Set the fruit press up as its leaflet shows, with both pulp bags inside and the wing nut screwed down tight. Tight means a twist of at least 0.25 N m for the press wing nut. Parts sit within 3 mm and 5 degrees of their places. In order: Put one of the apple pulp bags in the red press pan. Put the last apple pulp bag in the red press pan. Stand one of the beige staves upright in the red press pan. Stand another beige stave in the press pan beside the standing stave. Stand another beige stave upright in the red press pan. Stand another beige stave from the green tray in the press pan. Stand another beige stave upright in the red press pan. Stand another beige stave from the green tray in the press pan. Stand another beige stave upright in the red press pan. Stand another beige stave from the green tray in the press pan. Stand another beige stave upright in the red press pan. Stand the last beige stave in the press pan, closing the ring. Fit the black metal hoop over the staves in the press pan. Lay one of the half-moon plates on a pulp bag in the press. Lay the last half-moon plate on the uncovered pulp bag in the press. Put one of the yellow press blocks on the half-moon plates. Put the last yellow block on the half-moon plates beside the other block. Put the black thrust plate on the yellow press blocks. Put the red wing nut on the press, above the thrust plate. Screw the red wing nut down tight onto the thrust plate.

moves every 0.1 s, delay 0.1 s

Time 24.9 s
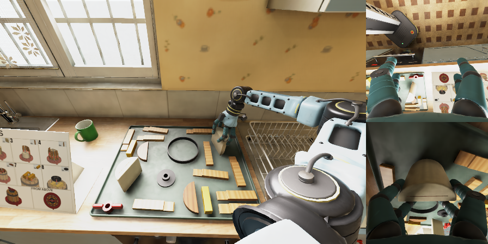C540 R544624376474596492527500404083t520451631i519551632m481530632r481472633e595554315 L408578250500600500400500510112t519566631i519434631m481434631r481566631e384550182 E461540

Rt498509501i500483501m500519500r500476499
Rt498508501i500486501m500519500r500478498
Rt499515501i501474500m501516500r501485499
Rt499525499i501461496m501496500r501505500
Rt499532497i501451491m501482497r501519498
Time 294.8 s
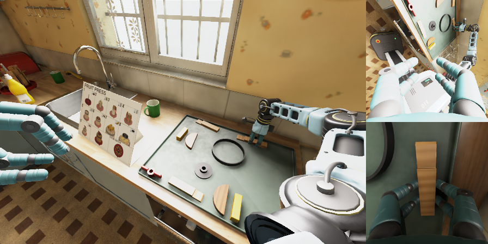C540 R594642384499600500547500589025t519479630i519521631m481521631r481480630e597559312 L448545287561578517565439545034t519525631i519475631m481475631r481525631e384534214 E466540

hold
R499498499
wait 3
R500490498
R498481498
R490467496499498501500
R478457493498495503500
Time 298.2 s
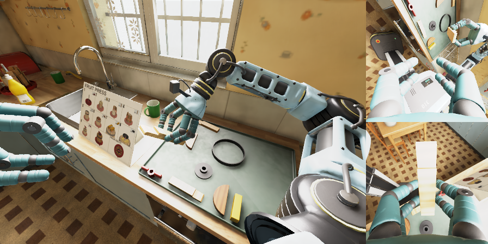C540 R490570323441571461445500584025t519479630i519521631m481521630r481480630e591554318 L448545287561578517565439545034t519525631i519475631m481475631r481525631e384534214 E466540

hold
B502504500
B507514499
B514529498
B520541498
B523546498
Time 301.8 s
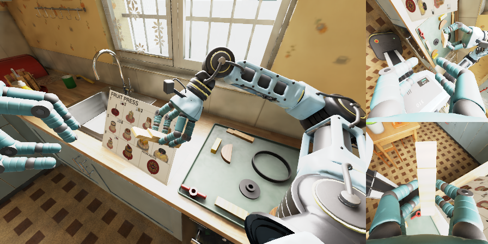C540 R486566316441571461445500584025t519479630i519521630m481521630r481480630e589554320 L452540290561578517566439545034t519525631i519475631m481475631r481525631e387530219 E466540

R476479458 L506501503500500500500
R483484468 L509509504
R491491480 L515517508
R496495490 L520522511
L520522512
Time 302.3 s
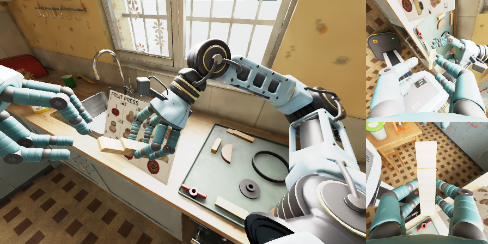C540 R478559302440570461446500584025t519479630i519521630m481521630r481480630e581552326 L456541293561578516566439544034t519525631i519475631m481475631r481525631e389529223 E466540

L517519509t500495500i500505500m500505500r500496500
L510512505
L505506501t500495500i500505500m500505500r500496500
L502502500t500495500i500505500m500505500r500496500
L501501499t500495500i500505500m500505500r500496500
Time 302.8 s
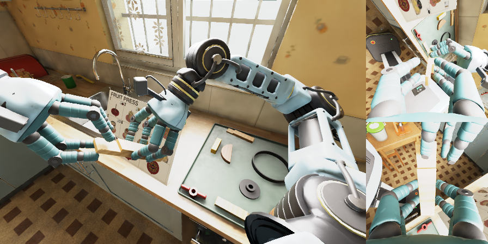C540 R477559301440569461445500584025t519479630i519521630m481521630r481480630e580552326 L462547296561578516566439544025t519520631i519480631m481479631r481522631e390531227 E466540

Lt500495500i500505500m500505500r500496500
Lt500495500i500505500m500505500r500496500
Lt500495500i500505500m500505500r500496500
Lt500495500i500505500m500505500r500496500
Lt500495500i500505500m500505500r500496500
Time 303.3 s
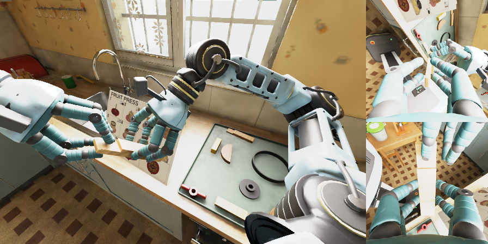C540 R477559301440569461445500584025t519479630i519521630m481521630r481480630e580552326 L462548297561578517566439544011t519513631i519486631m481486631r481516631e390531227 E466540

Lt500495500i500505500m500505500r500496500
Lt500495500i500505500m500505500r500501500
Lt500496500i500505500m500500499r500501500
Lt500497499i500505498m500506498r500494498
Lt500491494i500515491m500517491r500481492
Lt500483489i500527482m500528483r500470484
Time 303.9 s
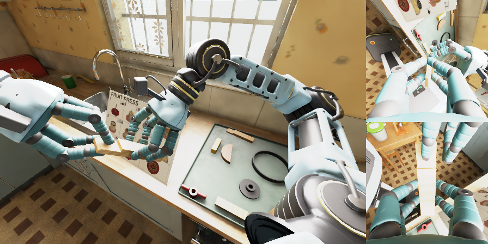C540 R477559301440569461445500584025t519479630i519521630m481521630r481480630e580552326 L462548297561578517566439544000t519506631i519493631m481491631r481514631e390531227 E466540

Lt500478486i500532476m500534476r500464477
R501500499 Lt500479487
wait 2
Rt500516495i500472487m500471486r500527487
Rt500505499i500490497m500490497r500510497
R501499499t500499500i500501500m500501500r500499500
R502498499t500497500i500503500m500503500r500497500
R506493502t500496500i500505500m500505500r500496500
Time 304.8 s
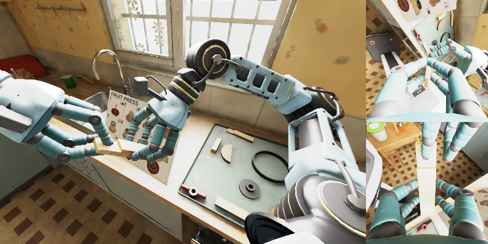C540 R478559301440569461445500584028t519478630i519522631m481522631r481478631e580552326 L462548297561578517566439544000t519504629i519495630m481492631r481512631e390531227 E466540

R512488507t500487500i500513500m500513500r500487500
R522484516500502498500t500489500m500511500
R532487527499504495500t500500501i500501500m500500501r500499500 L500500498
R540501542498507490500m500495500 L497504495499499501500
R545518553497511486500 L492510490497498502500
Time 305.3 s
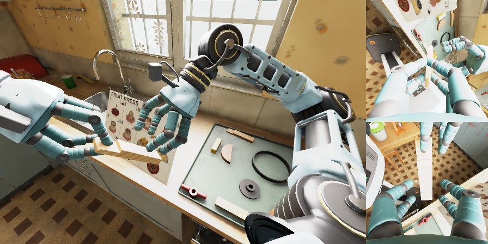C540 R485555307441571462448502585047t519469631i519532631m481531631r481469631e584551323 L462548297561578517566439544000t519504629i519495630m481492630r481512631e390531227 E466540

R547532561497514483500t500502500i500497500 L483522482493495504500
R548538565497516481500m500499500 L475533473489492507500e489505476
R549541566497517480500 L466544464486489509500e487507468
R550541566498517480500 L461551458483487511500
R550542566499518480500 L457556455482486512500
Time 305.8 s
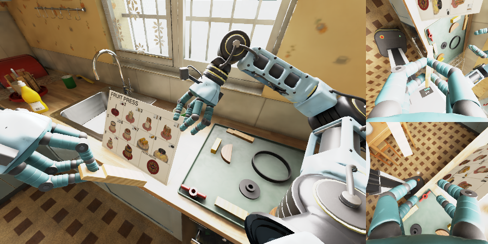C540 R503567332450581468467516593039t519472631i519528631m481528631r481472631e592553317 L453559288553584512565450557000t519504629i519495630m481492630r481512631e386533219 E466540

R550542566499519481500 L456558453482486513500
R550543566500519481500 L456559453483485515500
R551543565501519482500 L456559453483485515500
R555545561502520482500 L456559453484484516500
R559546556502521482500 L456558454485484516500
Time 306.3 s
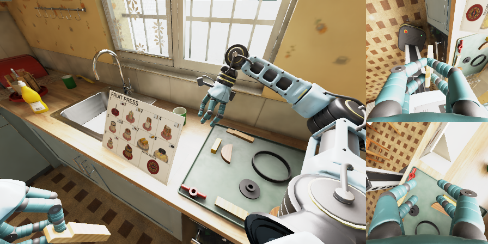C540 R523584359464591477495523597039t519472631i519528631m481527631r481472631e593554317 L436583270536593501557477579000t519504629i519495630m481492630r481512631e381540203 E466540

R563548548503521482500 L460555456487485515500e500516466
R566550542503521483500 L464549460488486514500
R569552538504521483500 L472538469491489512500
R570552536505521484500 L480526478494493509500
R571552536506521484500e500504500 L488515487496496506500
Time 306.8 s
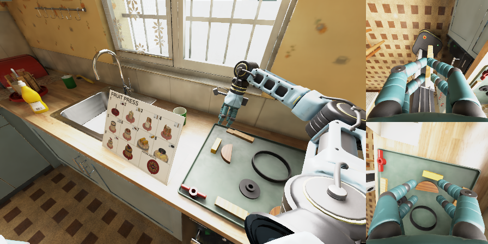C540 R549603379480597487528519594039t519472631i519528631m481527631r481472631e593556317 L421603255520598491543500590000t519504629i519495630m481492630r481512631e381547189 E466540

R570552535506521485500e497504502 L494507494498498503500
R567549533507520486500 L498502497
R562545530507518488500
R549535523506514490500
R535525516505510492500
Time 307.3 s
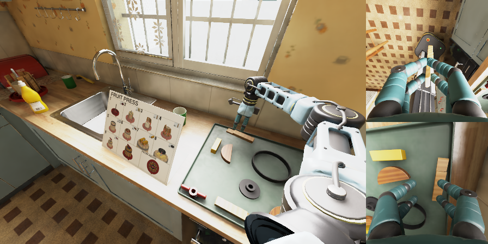C540 R575623392495600497554506584039t519472631i519528631m481527631r481472631e591559318 L419606253517598489540503591000t519504629i519495630m481492630r481512631e381548187 E466540

R520514508
R510506503502503497500
hold
hold
hold
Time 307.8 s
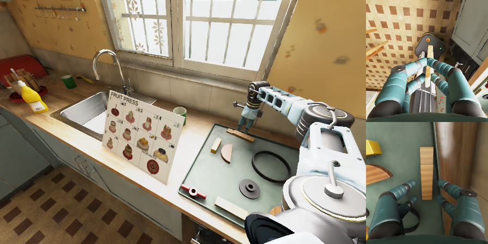C540 R582628396500600500560500580039t519472631i519528631m481527631r481472631e588561320 L419606253516598489540503591000t519504629i519495630m481492630r481512631e381548187 E466540

hold
R500508498
R500516498501501499500
R500524498
R500526498
R500525498
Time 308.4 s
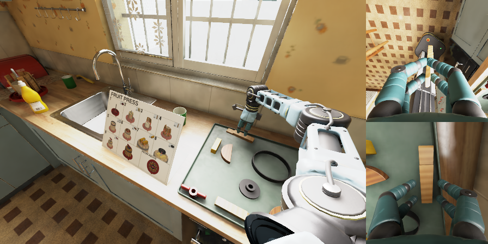C540 R582634396501600500561499579039t519472631i519528631m481527631r481472631e588562320 L419606253516598489540503591000t519504629i519495630m481492630r481512631e381548187 E466540

R500521498
R500513498
R499506497
R496502494
R494501491
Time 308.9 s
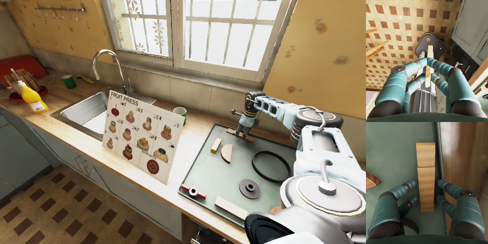C540 R582640395501600501561499579040t519472631i519528631m481527631r481472631e586564321 L419606253516598489540503591000t519504629i519495630m481492630r481512631e381548188 E466540

R494501492
hold
R498503497
R500506498t500506500i500494500m500494500r500506500
R501506499t500503499i500497499m500496499r500503499
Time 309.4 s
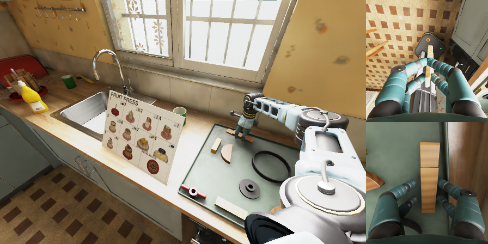C540 R580641393501600501561499579039t519472631i519528631m481527631r481473631e588564320 L419606253516598489540503591000t519504629i519495630m481492630r481512631e381548187 E466540

R501504499t500511497i500484496m500484496r500516496
Rt500519493i500471489m500471489r500528489
Rt500525490i500464483m500464482r500536482
Rt500523490
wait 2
R500491499
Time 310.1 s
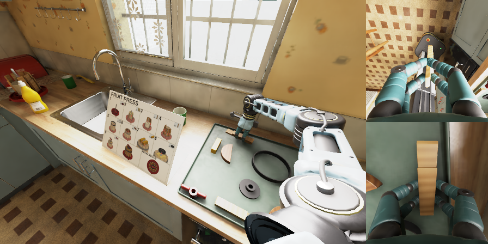C540 R581643394501600501561499579025t519480630i519521630m481520630r481479630e588565320 L419606253516598489540503591000t519504629i519495630m481492630r481512631e381548187 E466540

R499482498
R493467494499497502500
R486455488498494504500
R472447477496488507500
R460444467495483510500
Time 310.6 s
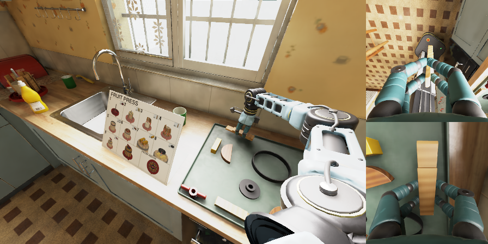C540 R578633392498600500558501582025t519480630i519521630m481520630r481479630e590562318 L419606253516598489540504591000t519504629i519495630m481492630r481512631e381548187 E466540

R451443459494478512500
R446443456493476514500
R445443454494476515500
R444444454494476516500
R445444454495476516500
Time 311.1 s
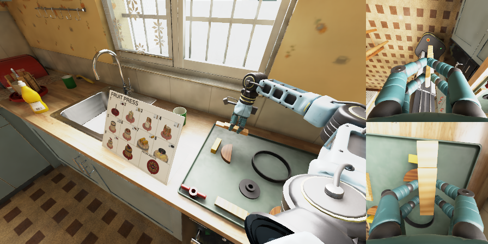C540 R558611376484598491531514594025t519480630i519521630m481520630r481479630e598556312 L419606253516598489540504591000t519504629i519495630m481492630r481512631e381548188 E466540

R444444454496476517500
R443446453497476518500
R441449452497476518500
R440453450498477519500
R438457449499477519500
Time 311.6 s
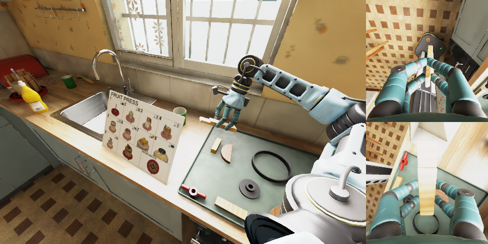C540 R535590358467592479495520598025t519480630i519521630m481520630r481479630e599553310 L419606253516598489540503591000t519504629i519495630m481492630r481512631e381548188 E466540

R436461448500478520500
R436463447501478521500
R435463447501479522500
R436464447502480522500e485499516 Le501500500
R440466450502482521500e483498517
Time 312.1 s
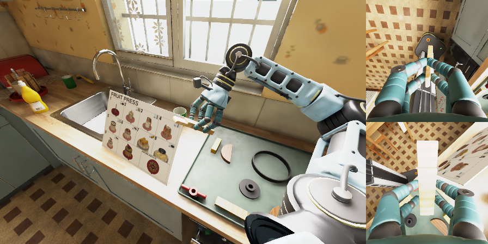C540 R510574338452582469462513592025t519480630i519521630m481520630r481479630e596553313 L419606253516598489540503591000t519504629i519495630m481492630r481512631e381548188 E466540

R446470455503484519500
R458476464502488515500
R470483474502491511500
R483489484500495507500
hold
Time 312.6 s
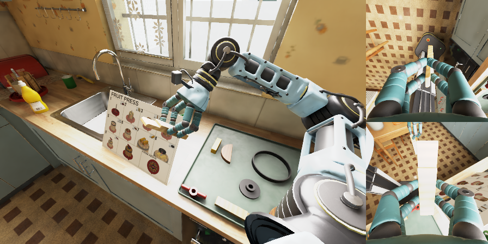C540 R491564324443572462444500583025t519480630i519521630m481520630r481479630e590553319 L419606253516598489540503591000t519504629i519495630m481492630r481512631e381548188 E466540

hold
hold
R500499499500500501500
hold
Rt500521491i500466482
B502503499
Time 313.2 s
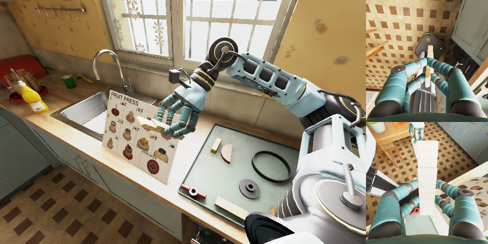C540 R490563322441571461443499582025t519480630i519521630m481520630r481479630e589553320 L419606253516598489540503591000t519504629i519495630m481492630r481512631e381548188 E466540

B504506498
B506509497
B508512496
B510515494
B512517493
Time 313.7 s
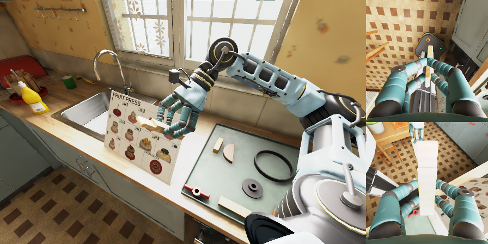C540 R490564323441570461443499582025t519480630i519521630m481520630r481479630e589553320 L419606253516598489540503591000t519504629i519495630m481492630r481512631e382548187 E466540

B514520492
B516523491
B518527490
B520529489
B522532488
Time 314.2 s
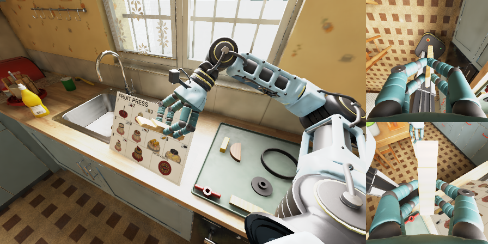C540 R490564323441570461443499582025t519480630i519521630m481520630r481479630e590553320 L419606253516598489540503591000t519504629i519495630m481492630r481512631e383548187 E466540

B524534487
B526537486
B528539486
B529541485
B531543483
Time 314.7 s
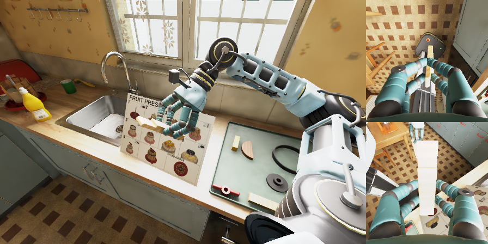C540 R490564323441570461443499582025t519480630i519521630m481520630r481479630e591553321 L419606253516598489540503591000t519504629i519495630m481492630r481512631e384548187 E466540

B532546482
B534548482
B535550481
B537552480
B538553480
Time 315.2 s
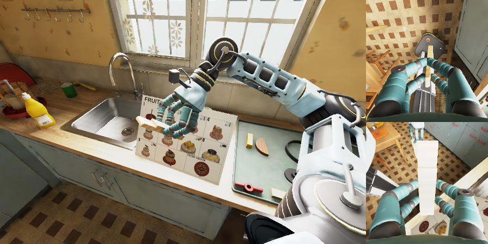C540 R490563323441570461443499582025t519480630i519521630m481520630r481479630e591553321 L419606253516598489540503591000t519504629i519495630m481492630r481512631e385548187 E466540

B539555480
B540556479
B541558478
B542559477
B542560477
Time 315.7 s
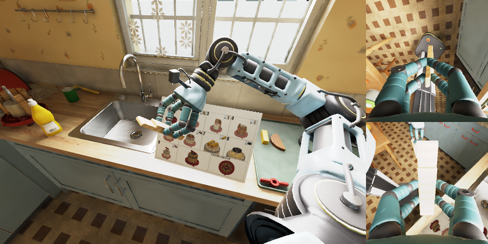C540 R490563323441570461443499582025t519480630i519521630m481520630r481479630e592553321 L419606253516598489540503591000t519504629i519495630m481492630r481512631e385548187 E466540

B543561477
B544562477
B545563476
B545563476
B545563476
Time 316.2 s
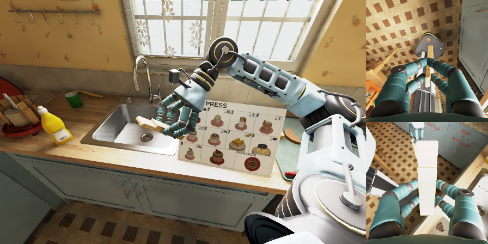C540 R490563323441570461443499582025t519480630i519521630m481520630r481479630e592553321 L419606253516598489540503591000t519504629i519495630m481492630r481512631e386548187 E466540

B545563476
B546564475
B546564475
B546564476
B545564476
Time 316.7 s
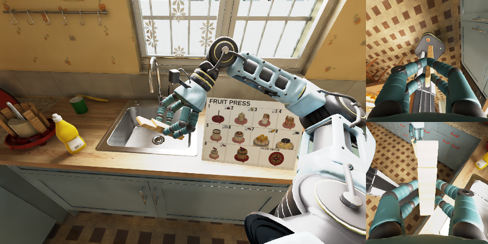C540 R490563323441571461443499582025t519480630i519521630m481520630r481479630e592553321 L419606253516598489540503591000t519504629i519495630m481492630r481512631e386548187 E466540

B545563476
B544562476
B544562477
B543561477
R501500499 B543560477
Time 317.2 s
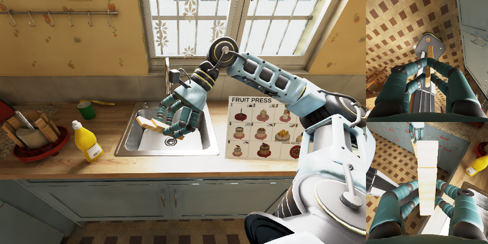C540 R490563323441570461443499582025t519480630i519521630m481520630r481479630e592553321 L419606253516598489540503591000t519504629i519495630m481492630r481512631e385548187 E466540

B542559477
B541558478
B540556479
B539555479
B538553480
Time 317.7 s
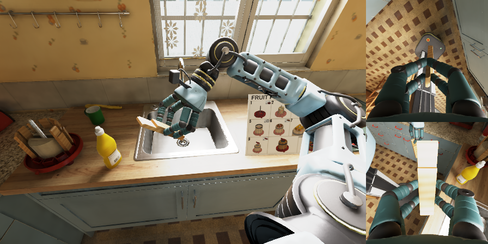C540 R490564322441571461443499582025t519480630i519521630m481520630r481479630e592553321 L419606253517598489540503591000t519504629i519495630m481492630r481512631e385548187 E466540

B536551481
B535550481
B534548481
B532546482
B530543484
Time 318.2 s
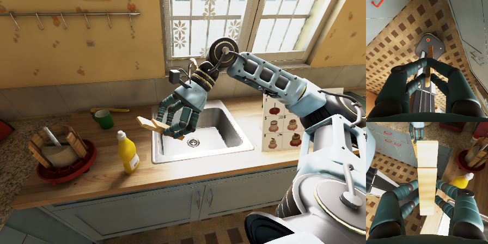C540 R490564322441571461443499582025t519480630i519521630m481520630r481479630e592553321 L419606253517598489540503591000t519504629i519495630m481492630r481512631e385548187 E466540

B529541485
B528539485
B526537486
Rt500521492m500466481r500535481 B524534487
B522531488
